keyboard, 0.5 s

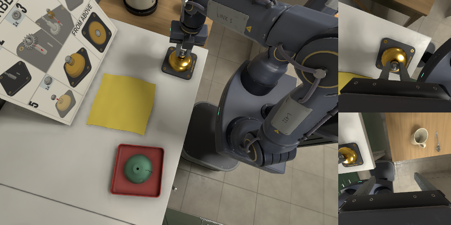R 249 401 602, 0 100 0, 34 0 94, 110. L 107 528 391, 0 100 0, 100 0 -5, 24. Base. Camera 598, 10 95 29, 99 -11 0

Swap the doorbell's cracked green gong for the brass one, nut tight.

L> f5 e5 x24
